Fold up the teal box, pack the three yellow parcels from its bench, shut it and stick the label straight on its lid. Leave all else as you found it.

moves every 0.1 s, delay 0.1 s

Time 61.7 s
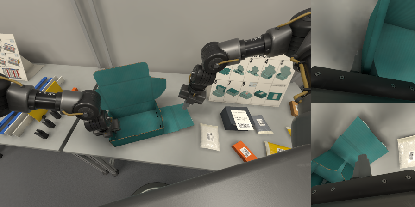C552 R541636353482598500596517478000e605538340 L447659330499597525597495525009e395560307 E486552

R528522510503467511500
R524533508500480514500e529532484
R520541506498492516500
R513540504498499511500
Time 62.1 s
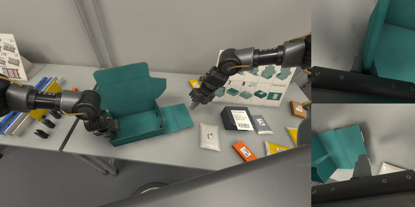C552 R552645357468594492592533522000e618547333 L447658330499597525597494525009e395560307 E486552

R504532501
R492518498
R486506497
R486500497
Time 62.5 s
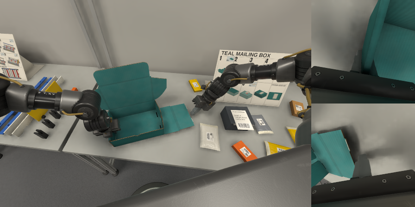C552 R554659357459591489588542522000e619557332 L447658329499597525597495525009e395559307 E486552

R490499497500500501500
R495498498500500502500 L500502501501500502500
R497495499499500504500 L500502501501500503500
R494486499499500505500 L500501501501500504500
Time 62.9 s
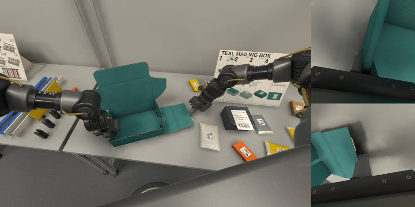C552 R550658356458590490588543522000e618557333 L447658329498597525597495525009e396559307 E486552

R490477498499500505500 L500501501501500504500
R485472496499500504500
R482473496
R480476495
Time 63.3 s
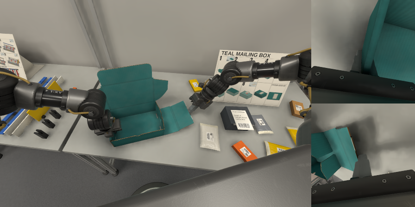C552 R547650356453587488585549521000e621555331 L446658329494597524597500525009e399559309 E486552

R479479495500500501500
R481484495
R484491497e492493507
R488504497
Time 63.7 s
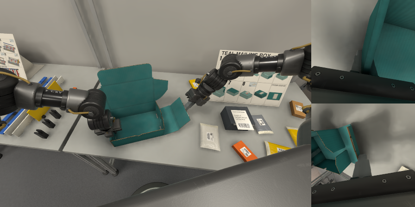C552 R539642354452587488584550521000e620551332 L447658329494597524597500525009e399559309 E486552

R490517498
R492527498
R490529498
R490529497
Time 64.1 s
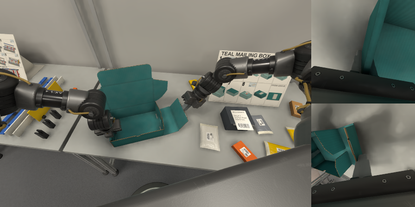C552 R536647353452587488584549521000e616554335 L446659329493597523597501525009e399559309 E486552

R492526497
R496516499
R498505500
R497493500503502501500
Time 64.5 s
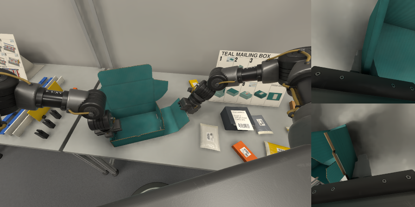C552 R533657352451587488584550521000e612561336 L447659329494597523597500525009e400559309 E486552

R495485499506503501500
R493481498507504501500
R490480497506504502500
R487481497506504502500
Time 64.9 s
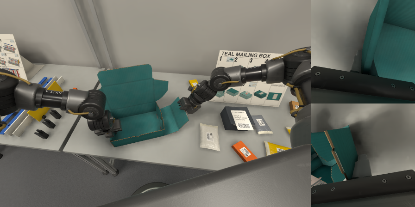C552 R531652352450587496584550522000e615559335 L447659330494597524597500524009e399559309 E486552

R486482497506503502500
R483483496506503502500e496493503
R482484495506504502520
R485484496505503501500
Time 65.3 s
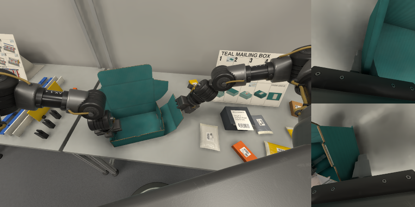C552 R525645350448585506584550522000e615556334 L447659329494597524597500524009e399559309 E486552

R489482497504502501540
R488482497
R486483496501501501535
R485485497
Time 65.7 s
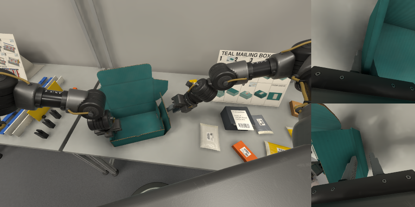C552 R520637349447584513584550522039e614553336 L447659330494597524597500525009e399559309 E486552

R485489496500500500521
R483494496
R481500496499500500503
R480507495
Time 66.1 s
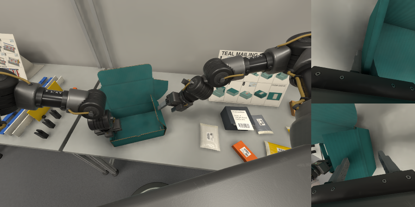C552 R514632347447584514584550521074e608551339 L447659329494597524597500525009e399559309 E486552

R481511495500500499500
R480515495501500497500e470506512
R478515495502500495500e463503514
R484510496e473502509
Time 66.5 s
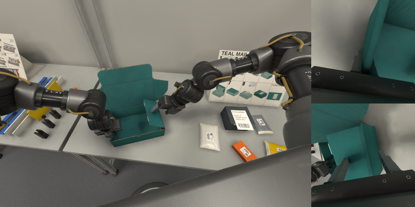C552 R505637345448585514585548521076e598553343 L447659329494597524597500525009e399559309 E486552

hold
R501502500
hold
hold
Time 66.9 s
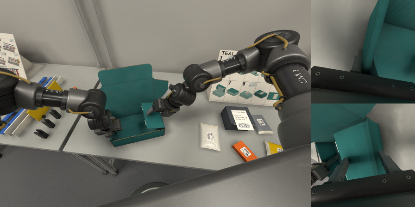C552 R501639344451586515586546522077e592554346 L447659329494597523597500525009e400559309 E486552

hold
R499507500500500498500
R498512500500500497500
R497515499501500496500
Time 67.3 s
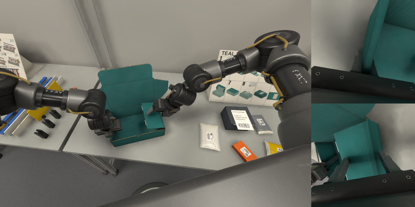C552 R501640344451586515587545522077e591554346 L447659329494597523597500525009e399559309 E486552

R497516499502500494496
R498517500502500491500
R500517500503500489487
R501518500503500487500
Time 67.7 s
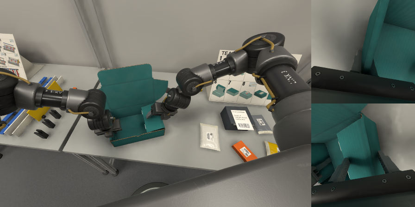C552 R501646344459590516590537522073e583556348 L447659329494597523597500525009e399559309 E486552

R501518500503500487490
R504516501503500486484
R504514501503500487490e462497502
R505511502503500489490e468497500
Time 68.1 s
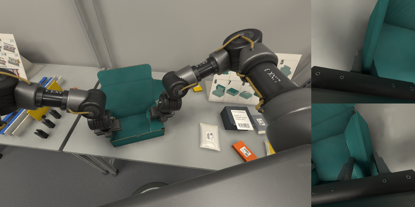C552 R503652345478595521596517524048e568555350 L446659329493597523597501525009e399559309 E486552

R507507502502500490476
R507503502501500493500
R505501501501500496490
R506500502501500497490
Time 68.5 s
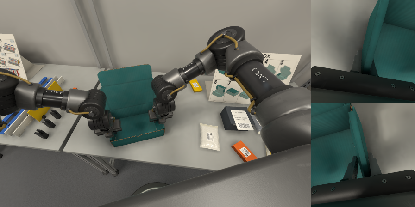C552 R506655345491597524597503524026e558553350 L447659329494597523597500525009e400559309 E486552

R507500502501500498490
R505500502500500499490
R503499501500500498490
R502500501500500498491
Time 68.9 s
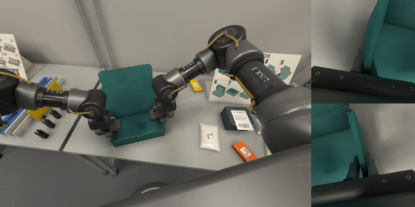C552 R507655346492597525597501525017e558553350 L447659330494597523597500525009e400559309 E486552

R500500501500500499493
R499500500500500499495
R499500500500500500495
R499500500500500500495
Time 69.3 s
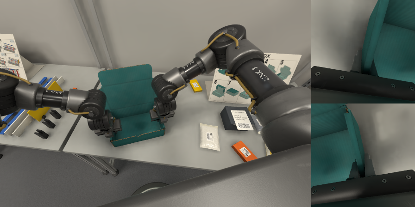C552 R508654346494597525597500525009e558552350 L447659329494597524597500525009e399559309 E486552

R499503500500500500497
R499507500
R499512500
R500516500500500500509
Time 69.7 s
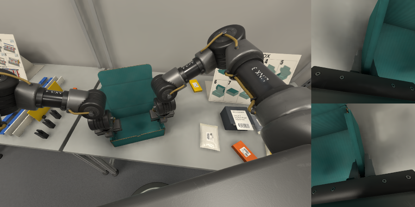C552 R507655346494597525597500525009e557553350 L447659330494597523597500525009e399559309 E486552

R500519499
R499516501
R500512500500501501514
hold
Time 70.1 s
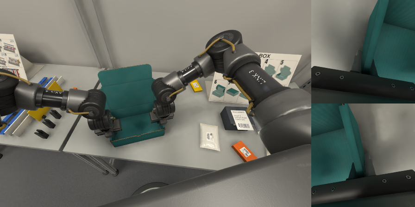C552 R507659346494597524597500525010e557556350 L447659329494597523597500525009e399559309 E486552

R500510502502501500488
L500501502
hold
hold
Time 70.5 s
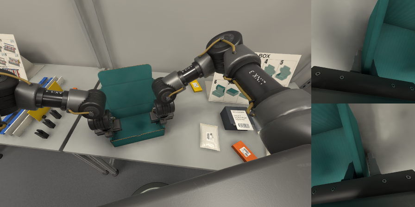C552 R507660346494597522597500525023e558557350 L447659330494597523597500525009e399560309 E486552

R500509503503501500519 L500501502502500501521
hold
hold
hold
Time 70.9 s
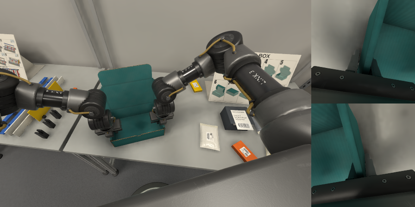C552 R507660346494597522597500525016e558557350 L447659330494597524597500525027e399559310 E486552

hold
hold
R501503503506501499515 L498498502502500503515
R503492504509500496500 L496491504504501507500
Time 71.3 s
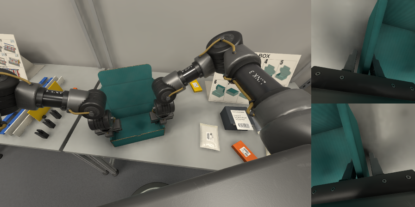C552 R507659346494597522597500525037e558557350 L447659330493597524597500525030e400559310 E486552

R505490504510500493500 L495492504504501510500
R506498503508500492500 L494501500501500510500
R505507501505500493500 L495509498499500508500
R503511501 L497512499
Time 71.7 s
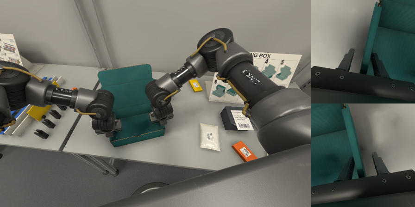C552 R509658347503595532596488525046e550555349 L445657330482594527596512524045e407557312 E486552

R501511501 L499511500
R501510501
R500504500501501501500e499500501 L500504500501499499500
R498493499499501505500e509491502 L503493500501499495500
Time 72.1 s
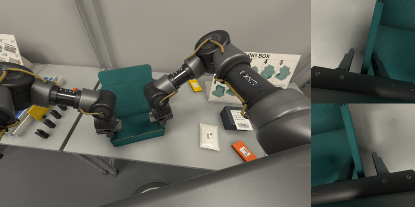C552 R509659347505595531596487525046e548556349 L445659331481595525596513524045e408559313 E486552

R497487499499501506500 L504487501501499494500
R498489499
R499496498500500501500 L501496499
hold
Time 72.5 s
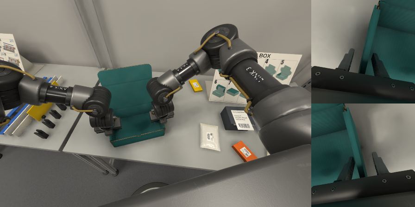C552 R509655346500596529597493524046e552552349 L446655330487596525597507525045e404556311 E486552

hold
hold
hold
L500500498
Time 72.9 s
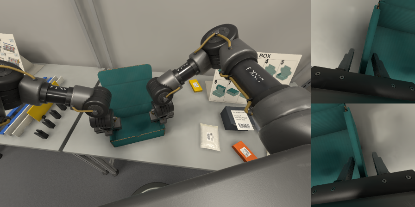C552 R509655345500596528597493524046e552552349 L446655330486596525597507525045e404556311 E486552

L500501498
L499501499
hold
hold
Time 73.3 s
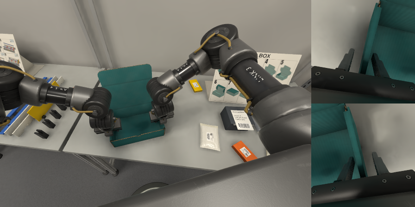C552 R509655346500596528597493524046e552552349 L446655330486596525597507525045e404556311 E486552

hold
R502482496498500501515 L501484496499500498515e495485499
R505464491496499502540 L501467491498500496500e489471497
R518452484495497503540 L497453485497499494500e478461490
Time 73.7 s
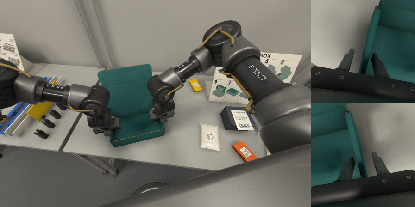C552 R509650344499596526597495525046e553550349 L446651328488596524597506525045e403554311 E486552

R534451479494494503540 L489449480496499494500
R553465478493490501536 L475451478497499496490
R568485478491486499500 L462460476
R575498479488485499500 L455471477
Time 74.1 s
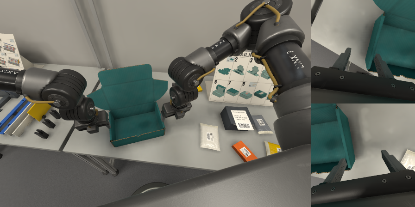C552 R526634337494598518593500536096e573535349 L439631321495598521597500526060e391537305 E486552

R577502480487485501500e604508465 L454479479e454482460
R576503480489485505500e607512447 L462485483e466482465
R577503479492485508500 L472489487e478482473
R575503479498486509500 L486494492e490488486
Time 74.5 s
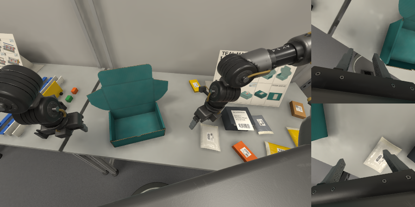C552 R558634328488599500583511555097e616538334 L422622312495598520597500526050e374529289 E486552

R574503480503486508500 L497497497
R574503480509486504500
R574504479512486500500
R573503479512485496500e528527399
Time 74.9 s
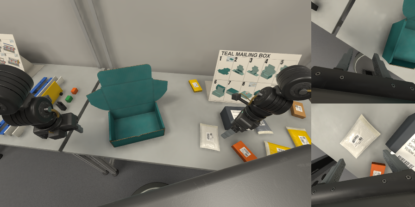C552 R588635320478597503569514571097e651549293 L419621311495598520597500526050e370526285 E486552

R575503479511485494500e514510410
R577503479506485494500e506491425
R577503480502485496500e500485444
R577503482501485498500e499482461
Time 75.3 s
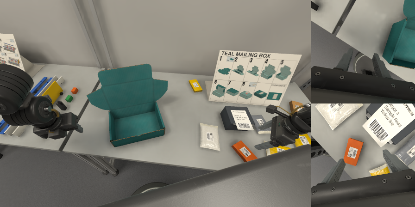C552 R620636311481598511552501586097e659554255 L419621311495598520597500526050e371525286 E486552

R573503483500486499500e498483476
R563502484500488499500e498483489
R551502487500490499500e499484498
R531500493500494499500
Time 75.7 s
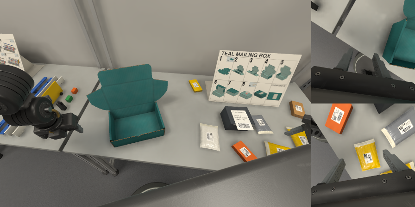C552 R648637303480598508535500594097e658548242 L419621311495598520597500526050e371526286 E486552

hold
R501500501500499499500
hold
hold
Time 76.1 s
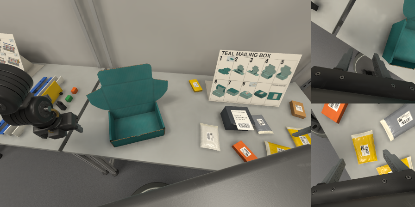C552 R653637302480598507531500595097e658544242 L419621311495598520597500526050e371525285 E486552

R497515502500501500509
R495531504
R495542505
R497542504
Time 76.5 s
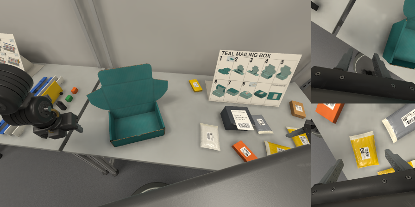C552 R652646303480598507531500595106e659546245 L419621311495598520597500526050e371525286 E486552

R498536502
R499526500500500499460
R500514499500500499460
R500504499500500500460
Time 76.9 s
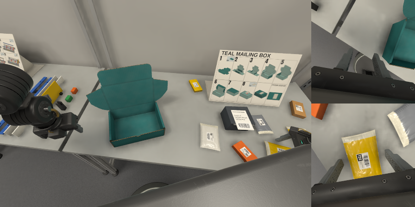C552 R651660304480598506531500595104e659550253 L419621311495598520597500526050e371525285 E486552

R500500500501500500466
hold
R500500500500500500500
hold
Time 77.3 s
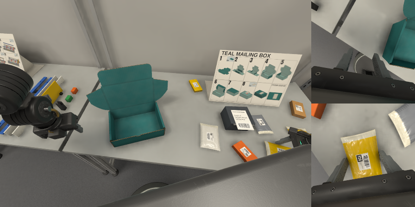C552 R651660304480598507531499595079e659550254 L419621311495598520597500526050e371525285 E486552

hold
hold
hold
R500498500
R500493500
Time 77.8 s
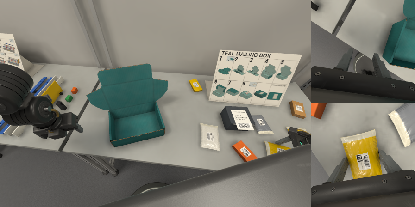C552 R651660304480598507531500595079e659550254 L419621311495598520597500526050e371525285 E486552

R500486500
R499475500
R499466500
R500461499e499491482
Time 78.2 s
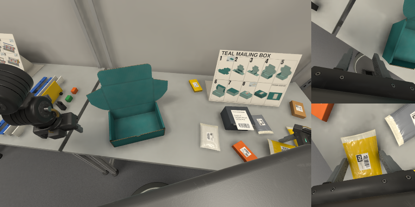C552 R651652304481598507531500595079e659548251 L419621311494598520597500526050e371525285 E486552

R500462499e498493485
R500476500
R500491500
hold
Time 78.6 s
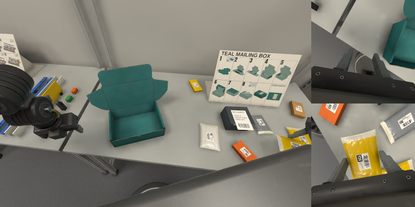C552 R651640304481598507531500595079e659545245 L419621311495598520597500526050e371526286 E486552

hold
hold
R485492506500503500500
R469484513500507500500
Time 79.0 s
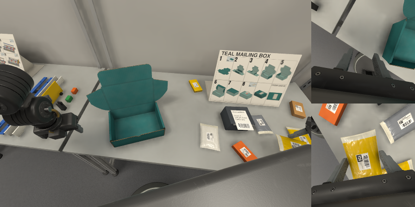C552 R651640304480598507532500595079e658545245 L419621311495598520597500526050e371526286 E486552

R453480519500510500500
R443481523500511500500e502506518
R436486526500512500500e502510531
R434491527500513501500
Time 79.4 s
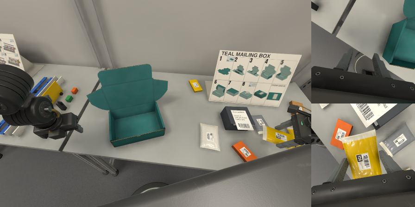C552 R630632313482598510545499589079e659545249 L419621311495598520597500526050e371526286 E486552

R434495527500513501500
R433496528500513501500
R433497528500514501500
R432497528499514501500
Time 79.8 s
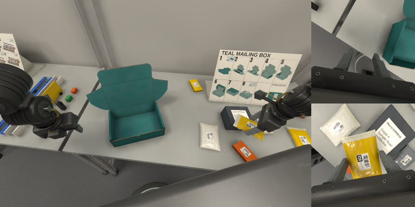C552 R602629324484598513561500579079e657548271 L419621311494598520597500526050e371525285 E486552

R432497527499513501500e466507586
R431497527499513501500e454501586
R432496527500513500500e445490583
R432497526501513500500e433479577
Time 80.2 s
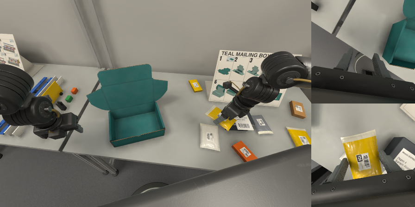C552 R574629335486598514575501566079e644552306 L419621311494598520597500526050e371526285 E486552

R432496525501514500500e427467567
R432496521501513500500e419466557
R430497512501511500500e416476547
R429498501500509500500e416484536
